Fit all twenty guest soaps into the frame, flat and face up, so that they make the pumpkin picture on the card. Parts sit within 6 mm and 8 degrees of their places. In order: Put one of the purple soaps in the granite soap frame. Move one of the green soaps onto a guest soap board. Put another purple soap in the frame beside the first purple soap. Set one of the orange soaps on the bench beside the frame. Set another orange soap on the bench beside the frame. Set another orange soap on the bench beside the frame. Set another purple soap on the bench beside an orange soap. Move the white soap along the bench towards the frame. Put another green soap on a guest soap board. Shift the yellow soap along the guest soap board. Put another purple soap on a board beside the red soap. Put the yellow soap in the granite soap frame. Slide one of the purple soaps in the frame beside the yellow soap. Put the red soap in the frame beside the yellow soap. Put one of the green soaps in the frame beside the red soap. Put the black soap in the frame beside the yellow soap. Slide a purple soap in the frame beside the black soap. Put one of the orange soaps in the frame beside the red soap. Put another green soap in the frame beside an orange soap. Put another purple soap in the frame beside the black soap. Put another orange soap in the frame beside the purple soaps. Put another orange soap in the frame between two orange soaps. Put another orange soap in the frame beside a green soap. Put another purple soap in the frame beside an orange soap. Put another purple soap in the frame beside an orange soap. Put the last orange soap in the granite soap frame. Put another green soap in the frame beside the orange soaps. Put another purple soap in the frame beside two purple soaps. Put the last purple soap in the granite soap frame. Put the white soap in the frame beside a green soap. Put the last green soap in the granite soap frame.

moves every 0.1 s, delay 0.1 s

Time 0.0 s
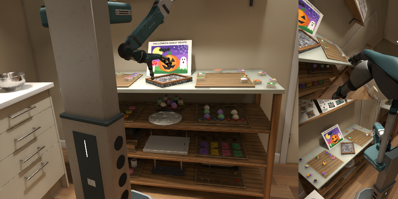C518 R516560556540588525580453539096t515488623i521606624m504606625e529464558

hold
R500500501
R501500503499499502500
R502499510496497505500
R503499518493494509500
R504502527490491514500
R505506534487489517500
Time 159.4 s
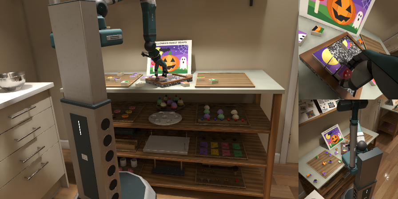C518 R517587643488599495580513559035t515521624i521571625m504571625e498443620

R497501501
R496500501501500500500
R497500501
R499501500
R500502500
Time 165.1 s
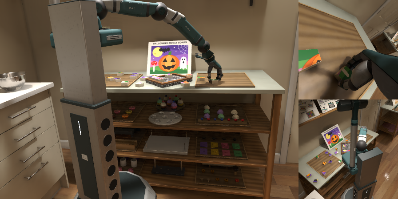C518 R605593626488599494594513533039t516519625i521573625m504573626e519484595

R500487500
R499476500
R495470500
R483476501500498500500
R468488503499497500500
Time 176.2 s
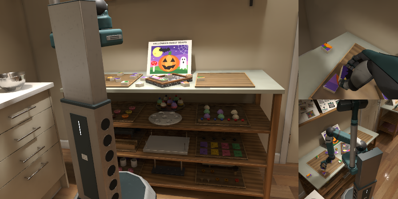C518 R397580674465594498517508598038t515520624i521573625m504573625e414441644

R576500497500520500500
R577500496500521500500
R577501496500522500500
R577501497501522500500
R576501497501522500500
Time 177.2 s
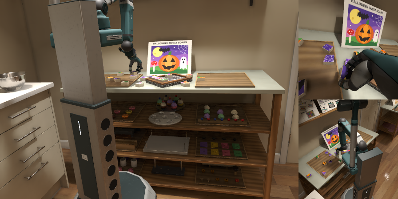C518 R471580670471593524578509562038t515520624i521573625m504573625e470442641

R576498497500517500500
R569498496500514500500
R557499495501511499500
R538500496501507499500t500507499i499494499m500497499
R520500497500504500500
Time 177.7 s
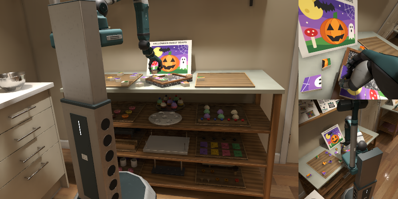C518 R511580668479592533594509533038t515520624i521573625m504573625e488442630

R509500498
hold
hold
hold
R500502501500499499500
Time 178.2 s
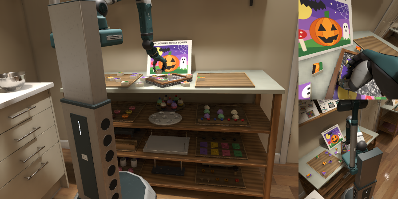C518 R516580667481592534595509530037t515520624i521572625m504573625e491443628

R500505501
R500510501
R501513501
R500512500
R500510500
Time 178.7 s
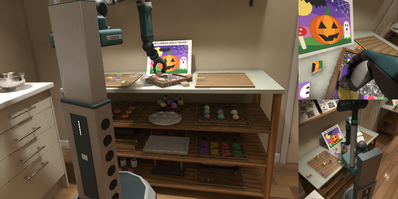C518 R516583668481592534595508531037t515520624i521572625m504573625e492447629

R499506500
R498502500
R498501500
R498501501
R498501501499500501500
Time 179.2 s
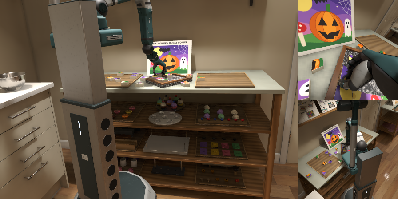C518 R516587668481592534595508531037t515520624i521572625m504573625e492450630

R500502501497500503500
R502503502493500506500
R503504503490499508500t499505499i500496499
R503504502493499506500t500502500i500499500m500499500
Rt500499500i500502500m500502500
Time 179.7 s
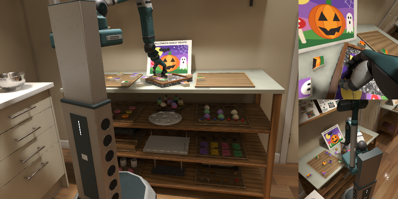C518 R515588669473593525593519530038t515519624i521572625m504572625e491448630

Rt500498500i500504500m500504500
R500502499500500500500t500496500i500505500m500506500
Rt500493500i500507500m500506500
Rt500493500
Rt500494500m500503500
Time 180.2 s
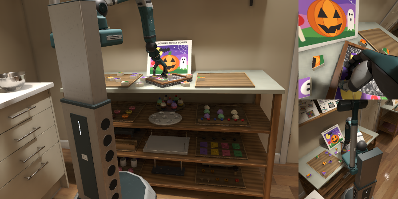C518 R516588669471593523593522529045t515517624i521577625m504577625e491448630

hold
hold
R500494500t500502500
R501488500t500503500
R502482500
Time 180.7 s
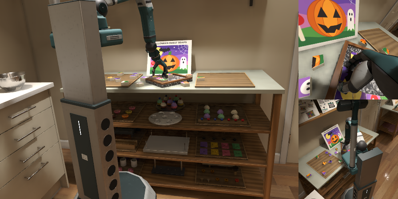C518 R516588669471593523593522529056t515510624i521581625m504581625e491448630

R506480499500499499500t500501500m500501500
R519487497498496496500
R533495495497494493500
R543498493496493492500
R545498492496492491500
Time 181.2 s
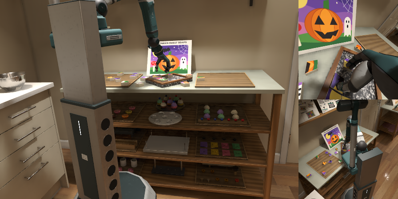C518 R524580667475595519593517534054t515512624i521581625m504582625e493442625

R532499493497494493500
R518500496498497496500
R509500498
hold
hold
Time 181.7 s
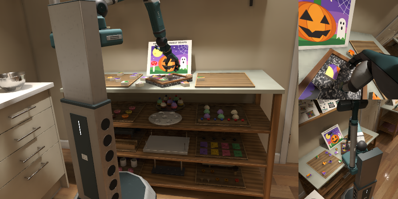C518 R539580664483598512591510541054t515512624i521581625m504582625e498444621

hold
R496501506500498500500
R493503513499496500500
R490509520499494500500
R488514523499493500500
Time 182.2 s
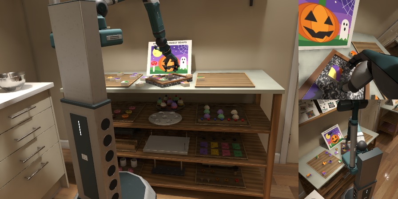C518 R537581668483598511589510545054t515512624i521581625m504582625e497445623

R492519516
R497520505t500505500i501495500m500495500
R499513500
R500505500t500505500i500495500m500495500
Rt500504500i500495500m500495500
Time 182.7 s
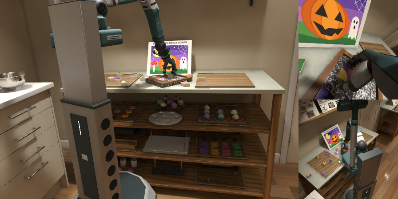C518 R534589673482598509587511549046t515516624i521577625m504578625e496454627

Rt500504500i500495500m500495500
Ri500495500m500495500
R501500500t500501500i500499500m500501500
Rt500506499i500498499m500500499
R500500500t500508499i500497499m500499499
hold
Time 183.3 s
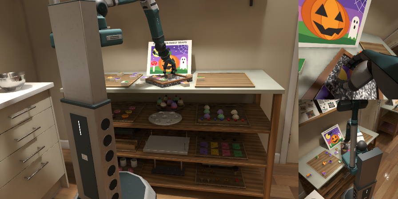C518 R534590673483598509587511549041t515518624i521573625m504575625e496454627

Rt500507499i500495499m500497500
R500499500
R500495500t501507499
R500489499
R499482498
R496477496
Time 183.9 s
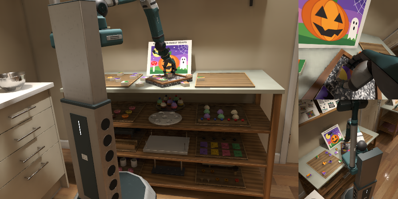C518 R534587673483598509587511549040t515519624i521573625m504574625e496452627

R488484488
R481494478500500499500
R476499471
R474500470500500499500
R480501478
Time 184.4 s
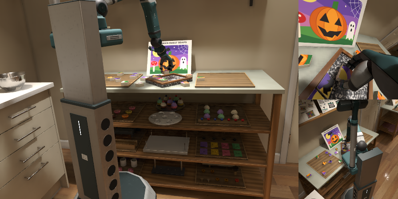C518 R527581664484598510587509549040t516519624i521573625m504574625e494443624

R489500488
R496500495
hold
hold
hold
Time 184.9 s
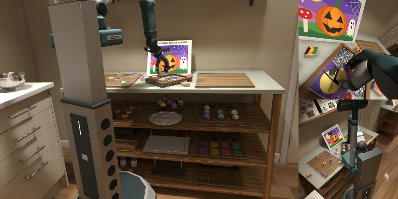C518 R521581658484598510587509549040t516519624i521573625m504574625e494441623

R500501500
R500503500
R500508500500499500500
R500511500
R500511500
R500509499
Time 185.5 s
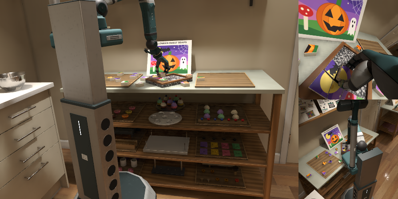C518 R521584658484598509586509550040t516519624i521573625m504574625e494444624

R500504500
R498501500
R497501501
R496501501
R498501502499500501500
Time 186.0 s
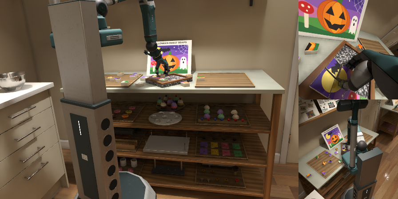C518 R520587658484598509586509550040t516519624i521573625m504574625e495446625

R500501502497500503500
R503502503492500508500
R505503503489501512500t500506500i499496500
R503502502492501508500t500502500i500499500m500499500
R501501501497500503500t500499500i500501500m500501500
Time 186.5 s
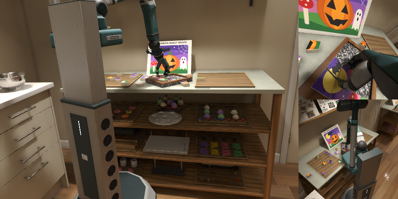C518 R520588659473596500585524547040t515519624i521573625m504574625e495446625

Rt500497500i500503500m500503500
R500500499t500495500i500505500m500505500
Rt500493500i500507500m500507500
Rt500496500m500505500
R500500500
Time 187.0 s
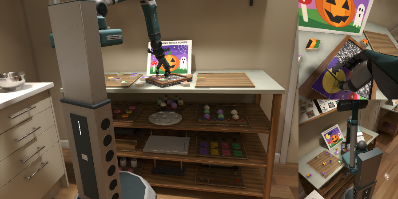C518 R520588659470595497584527547048t515515624i521577625m504578625e495446625

hold
R500499500
R500493500
R501487500
R502484498
R505483495500501499500m500499500
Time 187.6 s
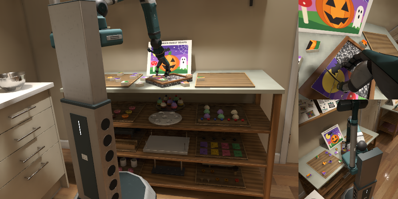C518 R520585659471596497584527547055t515512624i521582625m504582625e494444625

R515489483501504499500
R528496470501508497500t500501500
R539499457502510496500
R545499447501512495500
R549500444501513495500
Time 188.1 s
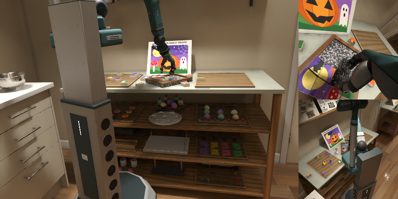C518 R532581647475597502590523538054t515512624i521582625m504581625e499439616

R550502445501512494500
R548509449500511494500
R542514455500509495500
R529512469500506497500
R515508483500503498500
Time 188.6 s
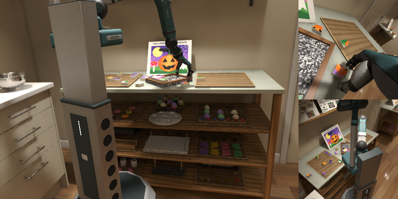C518 R554583622484598507597515520054t515513624i521582625m504581625e512444598

R506504492
hold
R501500498
R500500499500500500500
R500500501
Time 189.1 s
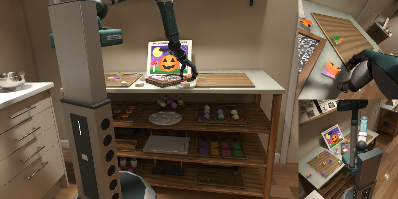C518 R560586615487599508598512515054t515513624i521582625m504581625e514447595

R498501507500498500500
R496502513500497500500
R495508520500496500500
R494515524500495500500
R496519517500496500500
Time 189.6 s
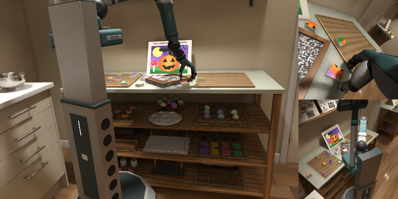C518 R559587620486599507597512519054t515513624i521582625m504581625e513449598

R498518507
R500512502
R500506501t500505500i500495500m500495500
R500503500
R500502500i500495500m500495500
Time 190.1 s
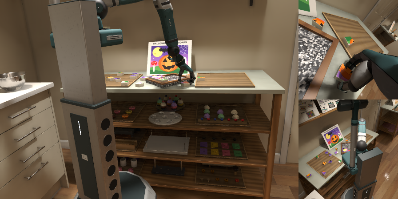C518 R558595625486599507597512523052t515513624i521581625m504580625e514456601

Rt500504500i500495500m500495500
Rt500504500i500495500m500495500
Rt500504500i500495500m500495500
Rt500499500i500495500m500500499
Rt500504499i500499499m500499499
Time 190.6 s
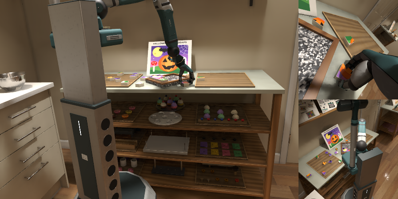C518 R558596625486599507597512523040t515518625i521573625m504573626e514456601

Rt500509498i500497499m500498499
hold
Rt500508499i500496500m500497500
R500499500m500496499
R500494500i499495499
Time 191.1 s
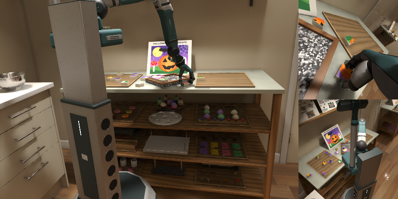C518 R558596625486599507597512523038t515520624i521573625m504573625e514456601

R499486500
R497473500
R495464503500499500500
R484471511500496500500
R471485520500493500500
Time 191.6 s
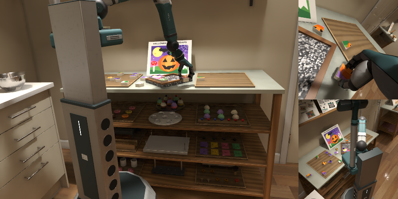C518 R557585625486599507597512523038t515519624i521572625m504573625e511446601

R458495531500490500500
R449500538501488500500
R450500536501488500500
R456500531501489500500
R470500521501493500500
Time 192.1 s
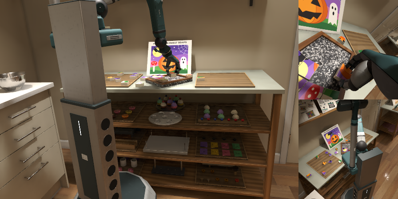C518 R538581639486599505591511539038t515519624i521572625m504573625e502440612

R483500512501496500500
R492500506
hold
R499500501500500501500
R500500501
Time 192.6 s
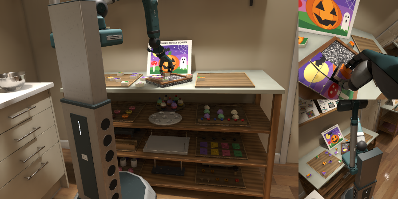C518 R527581647486599505587510548038t515519624i521572625m504573625e498440618

hold
hold
R499501500500499500500
R499504500499498499500
R500508500
R500512500
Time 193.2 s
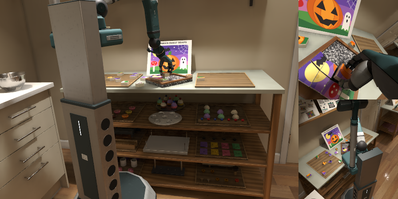C518 R527582647486599504587510549038t515519624i521572625m504573625e498441618

R500512500
R499509500
R499505500
R498502500
R497501501500500500500
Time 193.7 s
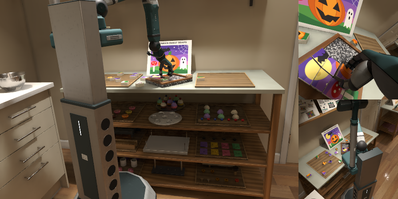C518 R526587647486599503586510549038t515519624i521572625m504573625e500445619

R497502501
R498502501499500501500
R500503501497500504500
R503504502493500509500
R505504503490500512500t502505500i500497500m500497500
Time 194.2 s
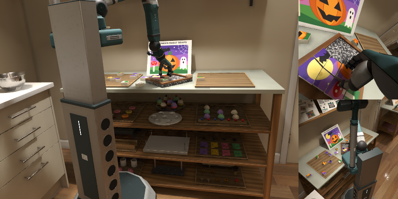C518 R526587648483599501586514549038t514520624i521572625m504573625e499445620

R504503502493500509500t500502500i500499500m500499500
R502502501t499499500i500501500m500501500
Rt499497500i500503500m500504500
Rt499495500i500505500m500505500
Rt500494500i500507500m500507500
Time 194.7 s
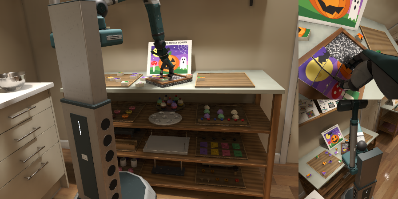C518 R526589648471595492583529547041t515518624i521573625m504574625e500446620

hold
R500500500500500500500t501498500
hold
R500499500
R500494500
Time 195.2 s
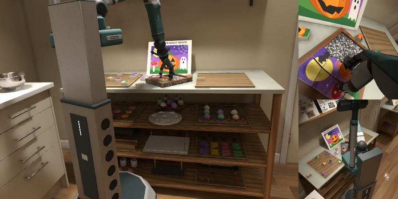C518 R526589648471595492583529547054t515512624i521581625m504581625e500446620

R500487500
R499483501
R495483504500498500500t500501500
R485489515500494499500
R473496527501491499500
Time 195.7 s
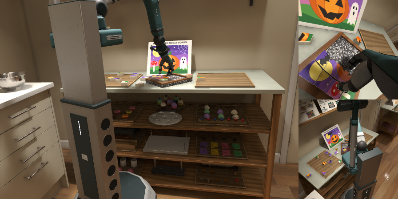C518 R525582650472596492582528549053t515513624i521581625m504581625e497440619

R462500539502487498500
R454501547502484498500
R448500551503483498500
R445499552503483498500
R444500553503484499500
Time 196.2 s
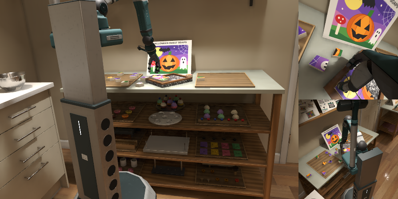C518 R503581673479597488567523571053t515513624i521581625m504581625e484440632

R444501554503484499500
R445501553503485499500
R444501554504486499500
R444502553504486499500
R445503553504487499500
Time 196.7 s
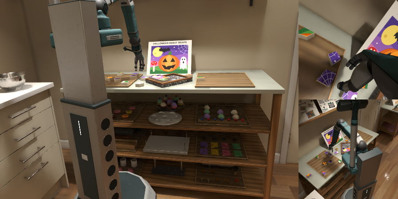C518 R475582702485598488544518588053t515513624i521581625m504581625e464445645

R445504553504488500500
R445505552504489500500
R450505547504490500500
R459504539503493500500
R472502526502496500500
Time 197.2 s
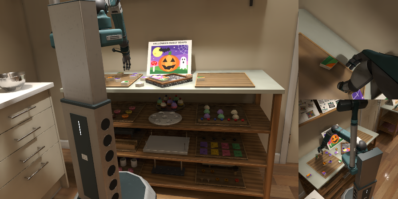C518 R450584727488599490526513596053t515513624i521581625m504581625e447457653

R485501513502498500500
R494500505
R499499502501500500500
hold
R500500500
hold
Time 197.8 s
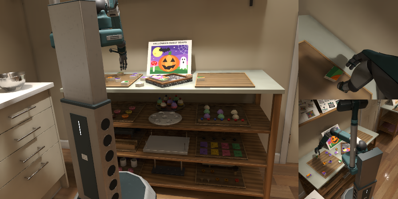C518 R443585735488599492521511597053t515513624i521581625m504581625e443462654

R496500500500499500500
R491502500
R487506501500498500500
R485511501500497500500
R490518500
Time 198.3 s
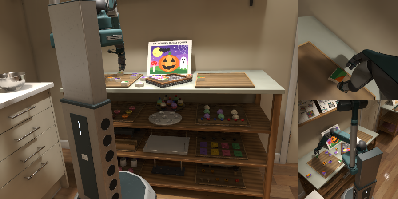C518 R438586735489599491519511598053t515513624i521581625m504581625e441463654

R496520501t500505500i500495500m500495500
R499514500
R500506500t500505500i500495500m500495500
Rt500504500i500495500m500495500
Rt500504500i500495500m500495500
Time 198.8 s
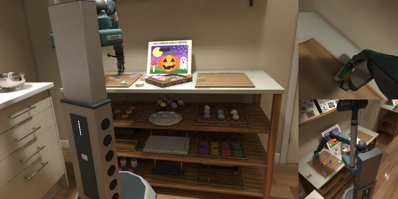C518 R437593735489599491518511598043t515518624i521575625m504576625e440470655

Rt500504500i500495500m500495500
Rt500499500i501500500m500495500
Rt500504499i500499499m500499499
Rt501508498i500496499m500499499
Rt501510498
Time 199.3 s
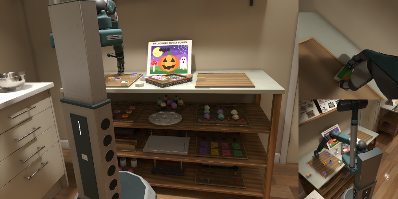C518 R437593735489599491518511598038t515519624i521572625m504572625e440470655

Rt500508499i500495499m501497499
R500499500
R500493500
R500485499
R500476498500501501500
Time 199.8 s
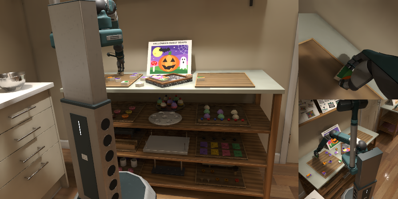C518 R437591736489599491518511598037t515520624i521572625m504572625e440469655

R502473496498504502500
R509481488495513506500
R516493478491523511500
R522499468488533515500
R525500461486541516500
